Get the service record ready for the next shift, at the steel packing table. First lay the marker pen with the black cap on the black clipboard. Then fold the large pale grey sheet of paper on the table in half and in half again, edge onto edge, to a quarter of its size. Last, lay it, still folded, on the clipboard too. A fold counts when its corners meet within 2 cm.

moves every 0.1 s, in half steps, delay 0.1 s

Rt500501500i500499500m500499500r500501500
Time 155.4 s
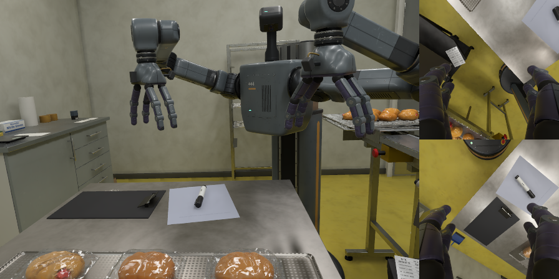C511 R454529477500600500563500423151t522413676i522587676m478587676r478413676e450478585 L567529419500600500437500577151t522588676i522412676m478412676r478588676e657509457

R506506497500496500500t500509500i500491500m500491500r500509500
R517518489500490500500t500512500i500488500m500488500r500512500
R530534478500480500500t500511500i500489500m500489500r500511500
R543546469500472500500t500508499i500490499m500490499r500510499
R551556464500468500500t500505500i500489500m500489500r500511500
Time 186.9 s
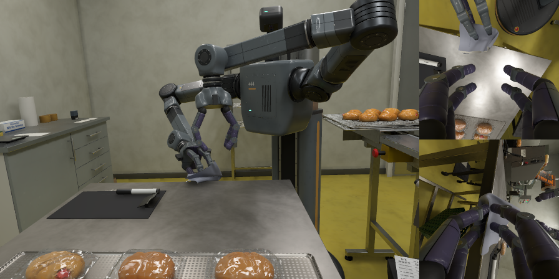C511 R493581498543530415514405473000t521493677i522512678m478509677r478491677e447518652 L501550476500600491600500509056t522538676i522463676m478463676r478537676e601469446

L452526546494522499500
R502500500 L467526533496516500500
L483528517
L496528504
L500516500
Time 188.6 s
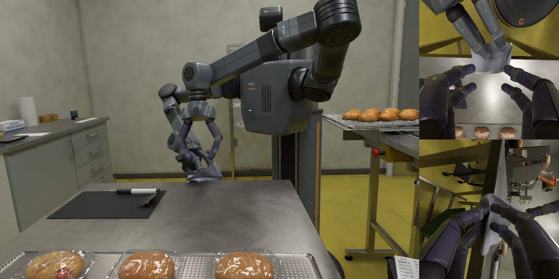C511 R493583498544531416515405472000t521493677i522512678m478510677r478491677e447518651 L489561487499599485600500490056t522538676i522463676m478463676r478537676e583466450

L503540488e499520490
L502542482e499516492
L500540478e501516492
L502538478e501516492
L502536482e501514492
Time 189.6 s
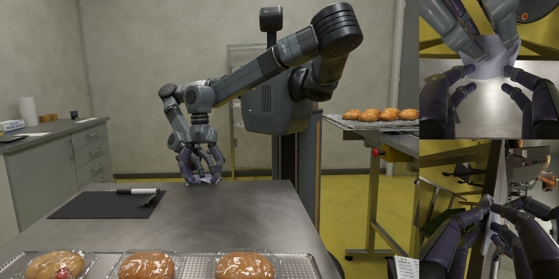C511 R493583498544531416515405472000t521493677i522512678m478509677r478491677e447518651 L490578481499599485599500489056t522538676i522463676m478463676r478537676e582473446

Li500499500
hold
L502502500
L500484498
L502460496t500499500
L509430489
R500498500 L522412482e552482498
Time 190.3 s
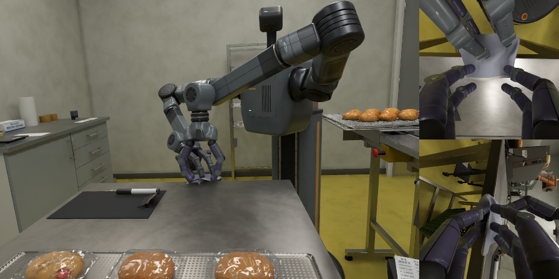C511 R493583498544531416515405472000t521493677i522512678m478510677r478491677e447518651 L490574480498599485599500490056t522538676i522462676m478463676r478537676e584472447

R500490502 L537412471e569488496
R502480502 L547422464e575494496
R501464506498502500500 L541440469
R501450510496502500500 L530460480
R501444512490500501500 L515478489
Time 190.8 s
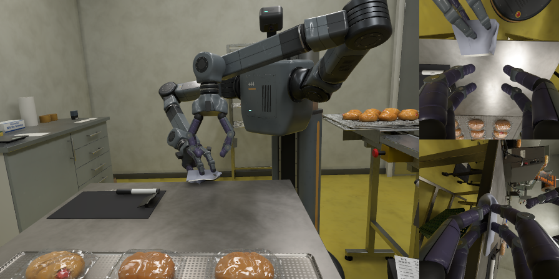C511 R493578499543531415515405473000t521493677i522512678m478509677r478491677e448516653 L500553473498599485599501489056t522537676i522462676m478463676r478537676e601469446

R501446510484498503500
R502458504476498502500
R502468500468500501500e514532519
R498482498461500505500e508534505
R499494492453500506500e497540486
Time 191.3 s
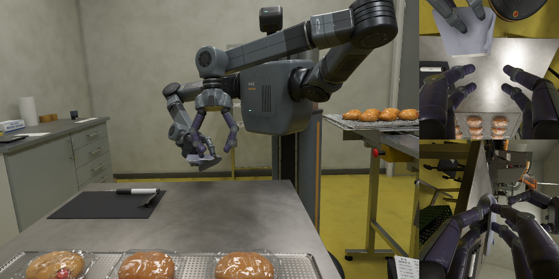C511 R493564500543512411517402495000t522494677i522512678m478509677r478491677e452520660 L501550471499599485599500490056t522537676i522462676m478463676r478537676e604469446

R497508488451500504500e491550467
R495518484451502504500i500482492
R497524486457502504500
R501526492468500503500
R502520496478500502500
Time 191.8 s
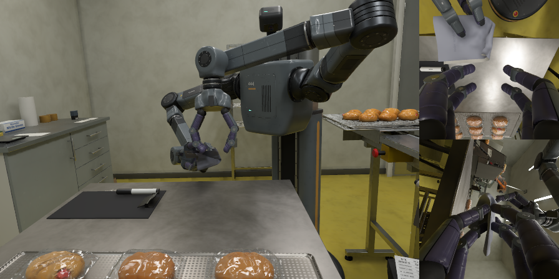C511 R493566497543476413521409536000t522494677i522512678m478510677r478491677e449533648 L501550471499599485599500490056t522537676i522462676m478463676r478537676e604469446

hold
hold
hold
R500500500
R498496498501502508500 L498488500t500495500i500505500m500505500r500495500
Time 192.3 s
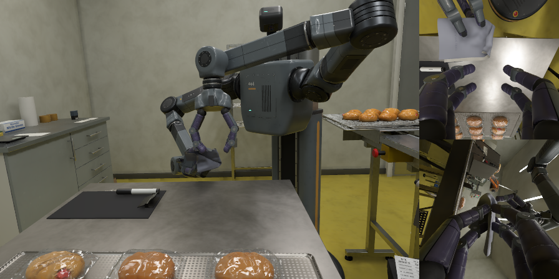C511 R493568497544470415522412542000t522494677i522512678m478510677r478491677e449535647 L501550471499599485599500490056t522537676i522462676m478463676r478537676e604469446

R499490494506506521500 L496466502
R499484490513510533500 L494444501t500495500i500505500m500505500r500495500
R499482486517512542500 L494432503502500500500m500503499r500497499e501486508
R499482486515512541500 L492442503t500494498i500508498m500508498r500492498
R501488490511510533500 L490466503t500500499i500501500m500501500r500499500
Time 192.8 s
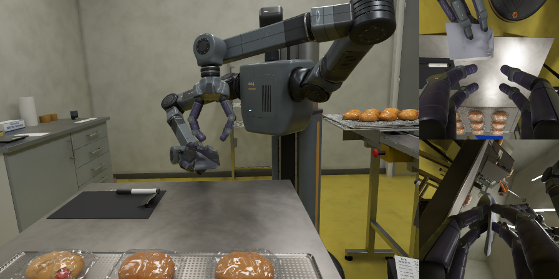C511 R492565494542490410548418531000t522494677i522512678m478510677r478491677e450530653 L500537472498599485599500490045t522531676i522467676m478468676r478532676e604465448

R499492492510508525500 L486480503502500500500t500501500
R499492494508506523500 L488484505
R499490494508506523500e511510513 L490484505
R505492492506504519500e515526513 L492486503m500499500r500501500
R512494495505502512500e519542510 L492492501502500500500
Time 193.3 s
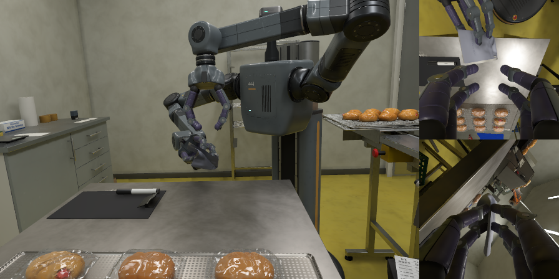C511 R492563491536507407569431521000t522494677i522512678m478509677r478491677e453533657 L497532473498599486599500489044t522532676i522469676m478469676r478531676e601463450

R506496497503502508500 L494498501
R496498498503504508500 L496500502
R490500501503504508500e529544512 L496498504
R494498501501502508500e521530508 L496498504
R500496498501502506500e516526501 L496498502
